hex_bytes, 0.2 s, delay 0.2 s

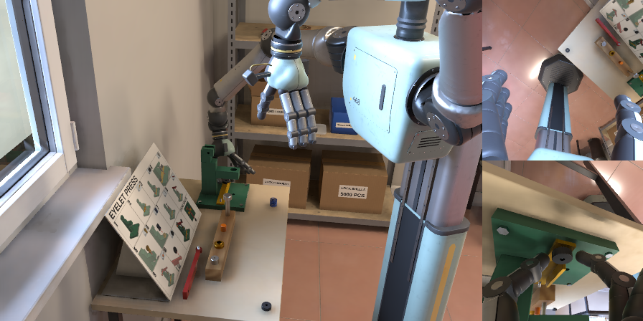R -43 901 1566, 15 90 -40, 94 0 34, 32, tips 0 -26 145, 23 100 132, 0 24 147, -23 101 130. L 89 401 921, -1 100 0, -50 0 86, 126, tips 0 76 145, 23 -74 147, 0 -74 147, -23 -74 147. Base. Camera 944, 1 47 88, 100 -1 0

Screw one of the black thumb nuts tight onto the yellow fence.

7FB7FD8008097F77FBBE78008008008008008008008008008008008007FC8007FE800800800000800800800800800800800800800800800800800800800
